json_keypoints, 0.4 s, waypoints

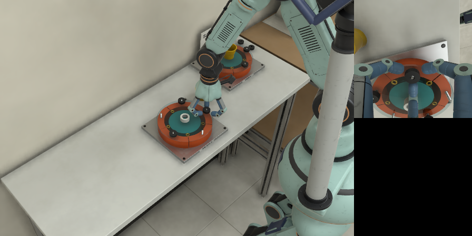R 361 64 891, -1 0 -100, -58 82 1, 35, tips 0 -26 133, 22 12 133, -22 13 132. Base. Camera -186 945 1932, 42 -55 -72, -79 -61 1
{"arm": {"points": [362.1, 63.4, 1011.4, 377.4, 41.3, 891.3, 345.5, 86.3, 891.6], "thumb": [0.0, -25.9, 132.7], "index": [22.2, 12.3, 132.6], "middle": [-21.9, 12.9, 132.3]}, "base": [0.0, 0.0, 0.000]}

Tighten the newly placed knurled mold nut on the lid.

{"arm": {"points": [361.8, 63.2, 1011.2, 388.2, 56.1, 891.1, 335.2, 71.5, 891.3], "thumb": [0.0, -26.1, 132.7], "index": [22.5, 12.3, 132.6], "middle": [-21.6, 12.8, 132.3]}, "base": [0.0, 0.2, 0.000]}
